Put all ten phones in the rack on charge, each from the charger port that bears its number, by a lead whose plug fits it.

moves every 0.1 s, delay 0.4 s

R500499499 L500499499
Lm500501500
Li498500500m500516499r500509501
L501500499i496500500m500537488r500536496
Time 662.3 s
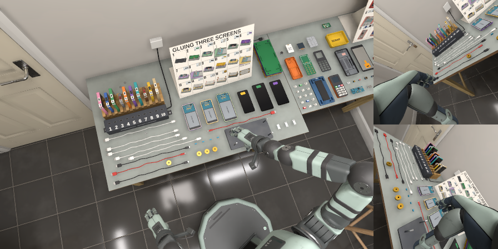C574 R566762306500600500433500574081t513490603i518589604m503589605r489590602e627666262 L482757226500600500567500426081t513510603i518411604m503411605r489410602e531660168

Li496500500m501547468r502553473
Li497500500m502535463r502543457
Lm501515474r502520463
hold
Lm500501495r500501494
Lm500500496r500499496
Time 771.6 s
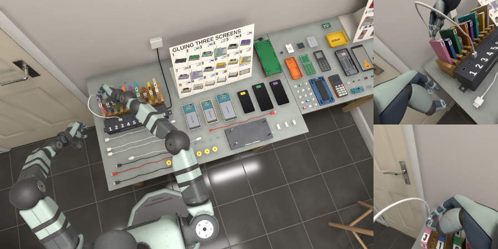C574 R406766357428565476473505596001t513530604i513550605m506538552r492536547e499718295 L386788323538593504510500401012t512478604i513443606m505464562r492466556e384696250

L491501520501501488500
L493502519501501490500
L496502516502501492500
L497502510501500494500
L498500504
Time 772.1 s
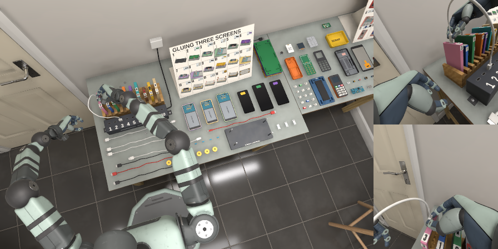C574 R406766357428565476473505596001t513530604i513550605m506538552r492536547e499718295 L380788332558581505509500400012t512478604i513443606m505464562r492466556e373715250

hold
L502498499501500500500
hold
hold
hold
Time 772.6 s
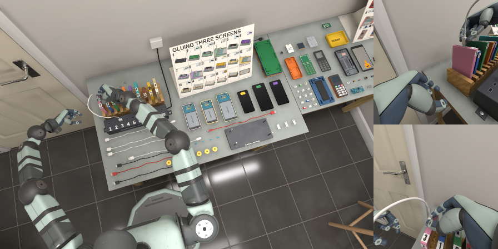C574 R406766357428565476473505596001t513530604i513550605m506538552r492536547e499718295 L377789339566575505508500400012t512478604i513443606m505464562r492466556e371730251

hold
L503498497
L504498497
hold
hold
hold
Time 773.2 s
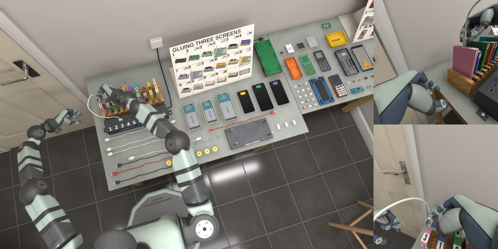C574 R406766357428565476473505596001t513530604i513550605m506538552r492536547e499718295 L377789339567574506508500400012t512478604i513443606m505464562r492466556e371731251

R502499498500502500500t503516494i503485494m500500501
R503500498501504500500t503517494i503484494
R503500498501505500500
R503500498500504500500
hold
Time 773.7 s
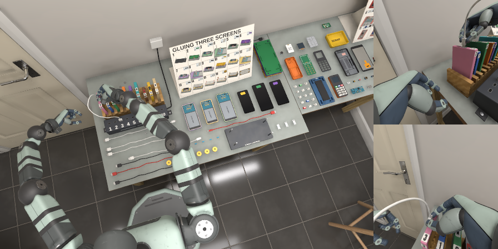C574 R406766357428565476473505596001t513530604i513550605m506538552r492536547e499718295 L377789339567574506508500400012t512478604i513443606m505464562r492466556e371730251

R502500499500501500500
hold
hold
hold
R501501499
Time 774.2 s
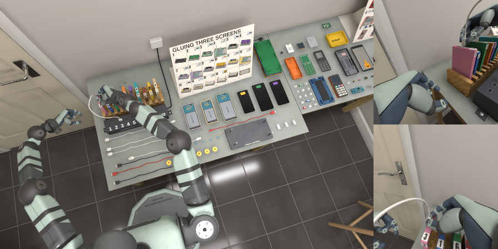C574 R407766356426565481479505598000t513531604i516550605m506538553r492536547e500717295 L377789339567574506508500400012t512478604i513443606m505464562r492466556e371730251

hold
R501502499t503518493i501481492
Rt503522490i502478489
Rt503526488i502475487
R501502498t504529485i504472484
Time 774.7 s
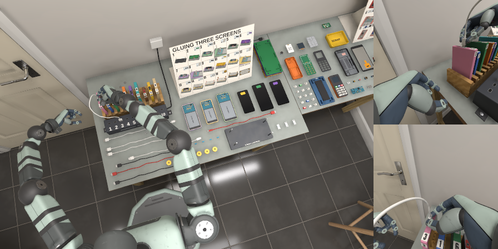C574 R407766357426565481479505598000t514531604i516550605m506538553r492536547e500717295 L377789339567574506508500400012t512478604i513443606m505464562r492466556e371730251

Rt504532482i506470482
Rt505535479i507467479
hold
Rt504534480
hold
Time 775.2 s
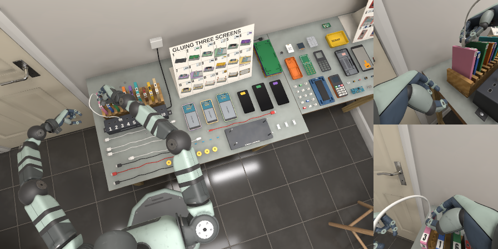C574 R407766357426565481479505598000t514531604i514549605m506538553r492536547e500717295 L377789339567574506508500400012t512478604i513443606m505464562r492466556e371730251

hold
hold
R501503496
hold
R501502496
hold
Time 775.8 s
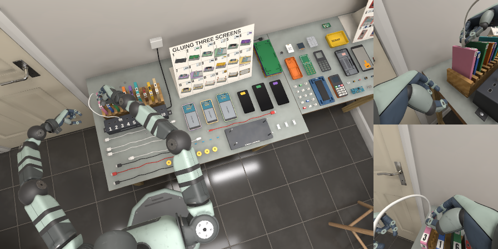C574 R407766357426565481479504598000t515532604i513549605m506538553r492536547e500717295 L377789339567574506508500400012t512478604i513443606m505464562r492466556e371730251

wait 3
R502503497t503534480
R501504497
R501505497
hold
R501506497
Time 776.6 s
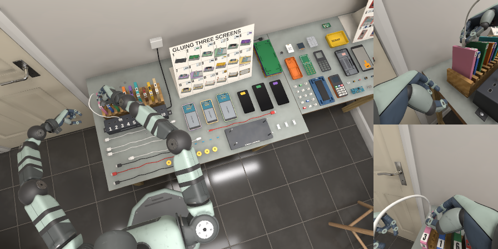C574 R407766356426565482479504598000t515532604i513549605m506538553r492536547e500717295 L377789339567574506508500400012t512478604i513443606m505464562r492466556e371730251

hold
R501506497
hold
hold
R501507497
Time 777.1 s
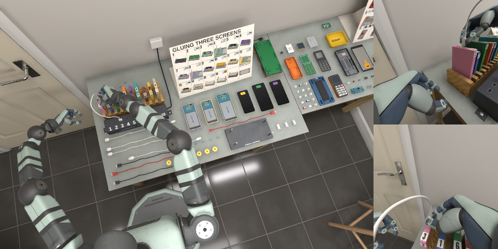C574 R407766356426565482479504598000t514532604i513549605m506538553r492536547e500717295 L377789339567574506508500400012t512478604i513443606m505464562r492466556e371730251

hold
hold
hold
Rt502533480i507467478
R500506497
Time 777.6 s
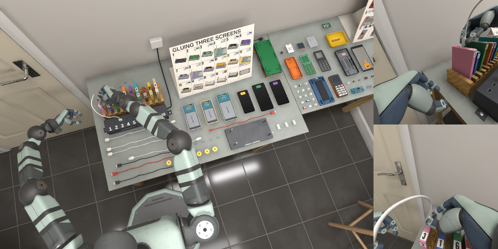C574 R407767356426564482479504598000t514532604i514549605m506538553r492536547e500717295 L378789339567574506508500400012t512478604i513443606m505464562r492466556e371730251

R499504497
R499503497
R500502498
R500502498
R501501498
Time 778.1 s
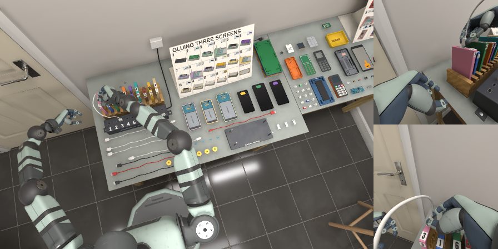C574 R407767356426565482479504598000t513532604i514549605m506538553r492536547e500717295 L378789339567574506508500400012t512478604i513443606m505464562r492466556e371730251

R501501498
R501501498
R501500498
hold
Rt507534480
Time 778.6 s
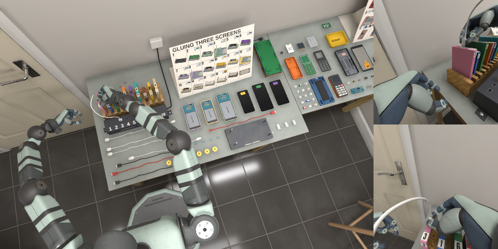C574 R406766356426565481479505598000t511532604i514549605m506538553r492536547e500717295 L377789339567574506508500400012t512478604i513443606m505464562r492466556e371730251

hold
hold
hold
hold
hold
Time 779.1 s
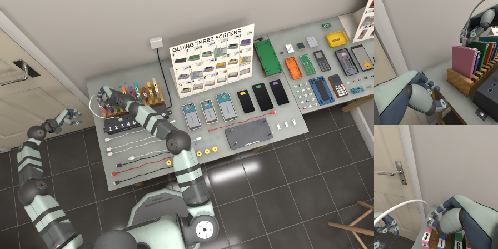C574 R406766356426565481479505598000t511532604i514549605m506538553r492536547e500716295 L377789339567574506508500400012t512478604i513443606m505464562r492466556e371730251

R502499499
R502499498
R501498498
R500497498t506528486i505473485m500500499
Rt505520492i503480491r500501499
R500499498t505516494i502484493
hold
R502500498i503485494
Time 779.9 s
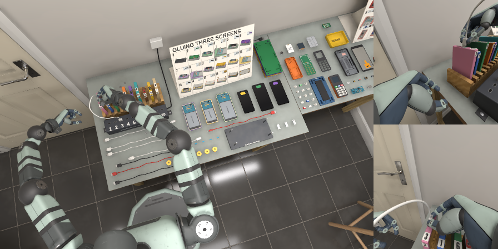C574 R406766356427565481479505598000t511531604i514549605m506538553r492536547e500716295 L377789339567574506508500400012t512478604i513443606m505464562r492466556e371730251

R502501499
R502501499
R501501498
R502501498i502484493r500499501
R502501499
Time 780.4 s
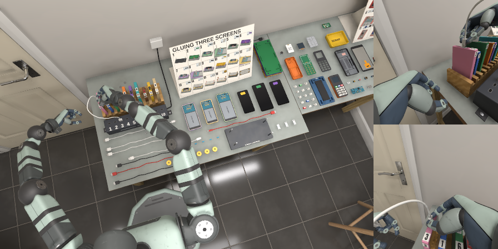C574 R406766356426565481479505598001t512530604i514549605m506538552r492537546e499716295 L377789339567574506508500400012t512478604i513443606m505464562r492466556e371730251

Rt504519492i502482492
R502502499t504523490i503479490
R502501499t504526487i502476487
Rt503522490i499479489
Rt504525488i502475487
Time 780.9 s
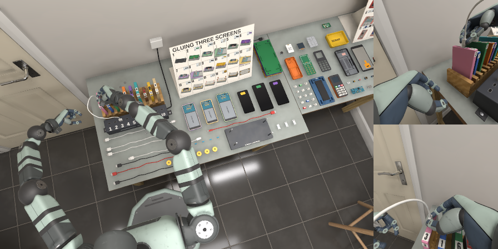C574 R406766356426565481479505598001t513530604i516549605m506538552r492536547e499717295 L377789339567574506508500400012t512478604i513443606m505464562r492466556e371730251

Rt505529485i504473484
Rt506532482i505470482
R501499498t506535479i507468479
R502498498
R502499498
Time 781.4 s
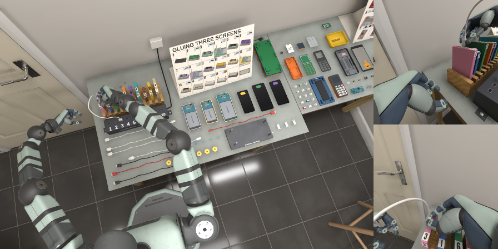C574 R406766356426565481479505598000t513531604i514549605m506538552r492536547e499717295 L377789339567574506508500400012t512478604i513443606m505464562r492466556e371730251

Rt505528486i506474486
R502500498t504521491i504481491r500501499
R502501498t503516494i503485494
Rt503518493i503483493
R501500498t503522490i504479490
R500499498t504525488i505475488r500499501
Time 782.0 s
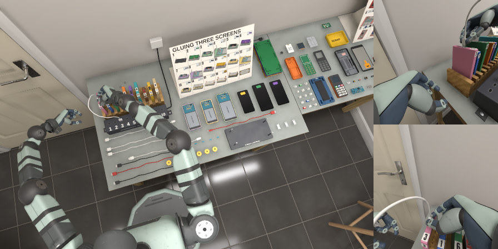C574 R406766356426565481479505598000t514531604i513549605m506538552r492536547e500716295 L377789339567574506508500400012t512478604i513443606m505464562r492466556e371730251

Rt504528485i506472485
R501499499t505531483i507470482
R502500499t505534480i508467479
Rt504530483i507470482
R502501498t503524489i505476488r500501499
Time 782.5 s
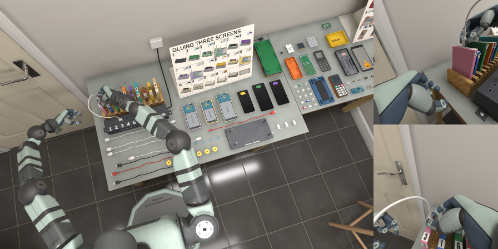C574 R406766356426565481479505598000t514531604i513550605m506538552r492536546e499716295 L377789339567574506508500400012t512478604i513443606m505464562r492466556e371730251

R501500498t503522490i505477489
R501499498t503526487i505474486
R501499499t503529484i506471483
Rt504532481i507468480r500499501
Rt504530483i506469482
R502500499t503523489i505476488r499500500
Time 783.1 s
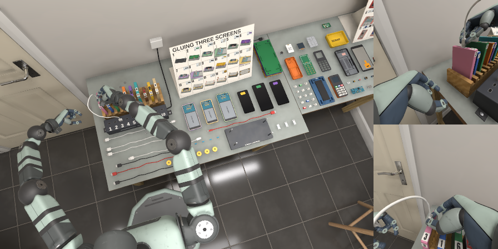C574 R406766356426565481479505598000t514531604i513550605m506538552r492537546e499717295 L377789339567574506508500400012t512478604i513443606m505464562r492466556e371730251

Rt502516494i503483493r500501499
Rt502515494
R503499499t502519492i503480491
Rt501516494i500483493r500500501
R501498500
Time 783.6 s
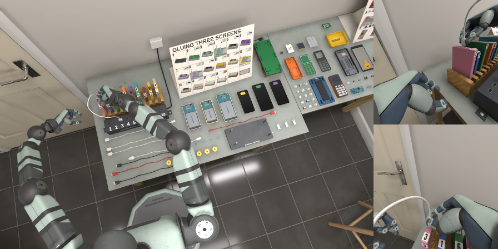C574 R406766356426565481479505598000t514531604i513550605m506538552r491536546e499717295 L377789339567574506508500400012t512478604i513443606m505464562r492466556e371730251

R500500499
Ri503484493
R502501498
Rt503521491i504480491r500499500
R503500498t503524489i505477489
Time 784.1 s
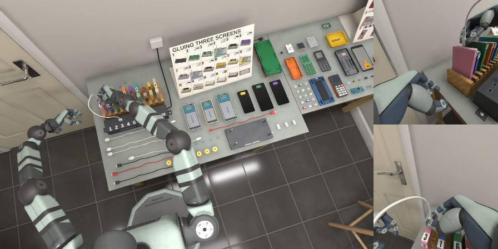C574 R406766357426565481479505598001t513530604i513549605m506538552r491537547e499717295 L377789339567574506508500400012t512478604i513443606m505464562r492466556e371730251

R503499497t503528486i505474486
Rt504530484i506471484
R502498497t504533481i507469481
R501497498t504531483i506470482
R501498499t504528486i506473485
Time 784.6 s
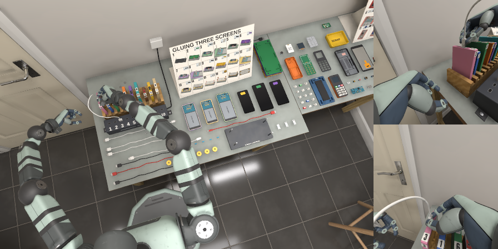C574 R407766356426565481479505598000t514531604i513549605m506538552r491536547e499717295 L377789339567574506508500400012t512478604i513443606m505464562r492466556e371730251

R501500499t504520491i504479490r500501499
Rt503516494i503484494
hold
R502501498
hold
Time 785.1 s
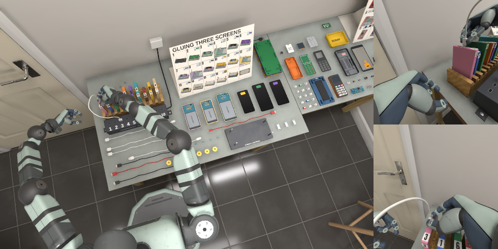C574 R407766356427565481479505598000t512531604i513549605m506538552r491536547e500716295 L377789339567574506508500400012t512478604i513443606m505464562r492466556e371730251

R502501498
Rt503520492i503479491r500499501
R501500497t503523489i503476488
R501499498t504527487i505473486
Rt504530484i506470483
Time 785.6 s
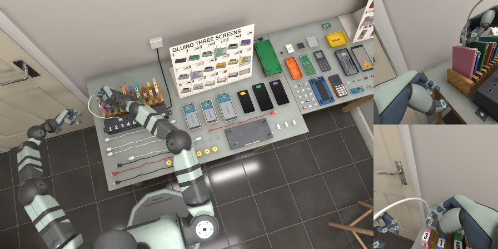C574 R407766356426565481479505598000t513531604i515550605m506538552r491537546e500716295 L377789339567574506508500400012t512478604i513443606m505464562r492466556e371730251

Rt505532482i507468480
Rt504526487i505474486
R502500499
R501501499t505529484i506471483
R500499497t505532481i507468480
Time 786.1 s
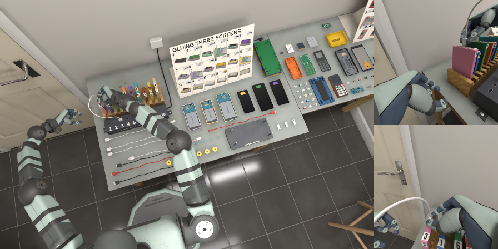C574 R407766356426565481479505598000t513531604i514550605m506538552r491536547e500716295 L377789339567574506508500400012t512478604i513443606m505464562r492466556e371730251

R500499498t506534480i508467479
R501499499
Rt505530483i507469481
R502500499t505532481i507468480
Rt506534480i508467479
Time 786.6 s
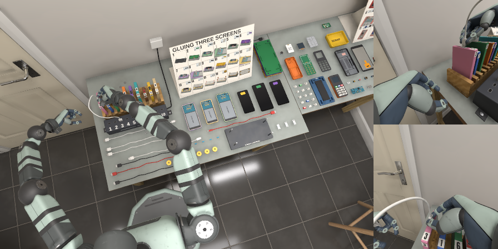C574 R406766356426565481479505598000t513532604i513550605m506538552r491536547e500716295 L377789339567574506508500400012t512478604i513443606m505464562r492466556e371730251

R501500498t505527486i506472485
R500499498i506472484
R499499499t505531483i507469481
R500498499t506534480i508467478
R501497499t504527486i506472485
Rt503520491i504479490r500501499
R502498499t502515494i503484493
